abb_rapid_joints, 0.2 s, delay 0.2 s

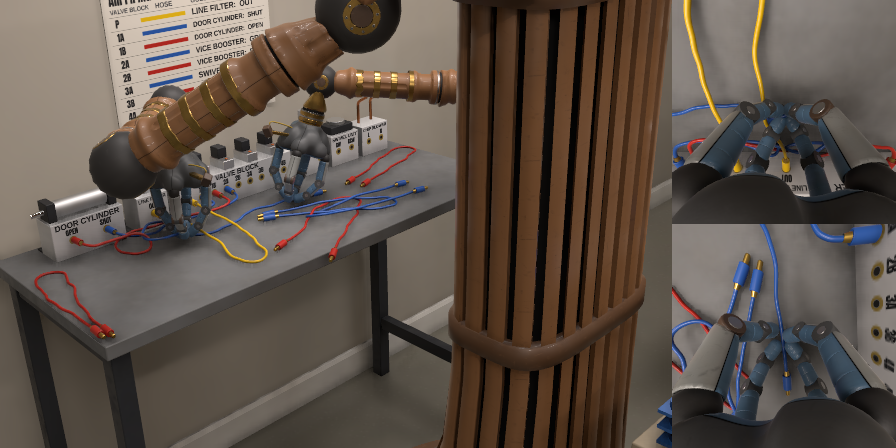R joints 45 50 -88 97 60 -78 103, 668 -63 23, 6 35 -94, 59 -77 -25, 18, tips 0 -23 176, 12 0 174, 1 14 175, -16 -1 175. L joints 52 59 -93 98 59 -91 2, 665 241 33, 0 0 -100, -71 70 0, 2, tips 0 12 178, 12 -1 179, -3 -9 178, -11 2 180. Torso joints 385. Base. Camera -836 1109 766, 69 -60 -40, -67 -74 -4
T_ROB_R: MoveAbsJ [45.0,49.5,-88.0,97.1,60.4,-78.1,103.0], vmax, fine, tool0;
T_ROB_R: g_MoveTo 17.8;
T_ROB_R: Set_thumb [0.0,-23.4,175.8];
T_ROB_R: Set_index [11.5,-0.5,173.9];
T_ROB_R: Set_middle [1.1,14.0,174.8];
T_ROB_R: Set_ring [-16.2,-1.0,175.1];
T_ROB_L: MoveAbsJ [51.7,59.2,-93.3,97.8,58.7,-91.0,2.2], vmax, fine, tool0;
T_ROB_L: g_MoveTo 1.6;
T_ROB_L: Set_thumb [0.0,12.4,178.3];
T_ROB_L: Set_index [12.0,-1.0,178.6];
T_ROB_L: Set_middle [-3.0,-8.8,178.2];
T_ROB_L: Set_ring [-11.2,1.9,179.7];
Set_torso [384.6];
Set_base [0.0,0.0,0.0];

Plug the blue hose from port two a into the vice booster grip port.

T_ROB_R: MoveAbsJ [45.0,49.6,-88.0,97.0,60.4,-78.1,103.0], vmax, fine, tool0;
T_ROB_R: g_MoveTo 35.2;
T_ROB_R: Set_thumb [0.0,-26.6,178.5];
T_ROB_R: Set_index [27.0,-0.2,179.2];
T_ROB_R: Set_middle [-0.3,28.3,179.5];
T_ROB_R: Set_ring [-27.8,0.0,179.0];
T_ROB_L: MoveAbsJ [51.6,59.2,-93.3,97.8,58.8,-90.9,2.1], vmax, fine, tool0;
T_ROB_L: g_MoveTo 0.0;
T_ROB_L: Set_thumb [0.0,-14.7,159.0];
T_ROB_L: Set_index [-27.5,0.0,147.5];
T_ROB_L: Set_middle [-0.1,28.7,146.9];
T_ROB_L: Set_ring [31.0,-0.2,146.3];
Set_base [0.0,-0.1,0.0];
